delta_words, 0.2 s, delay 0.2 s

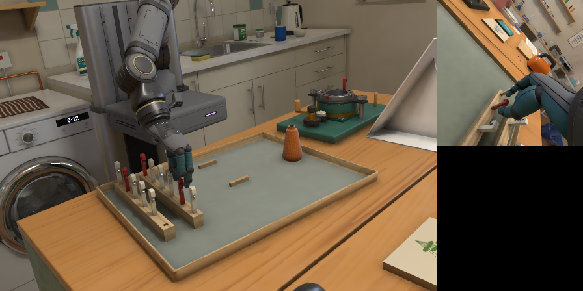R -100 320 671, 0 100 0, 56 0 -83, 14, tips 12 21 105, 13 58 106, 6 37 62. Base. Camera 1264, -3 36 93, 100 9 0

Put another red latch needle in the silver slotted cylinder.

R down 1 close 10t500506500i500493500m500500500 B500500500
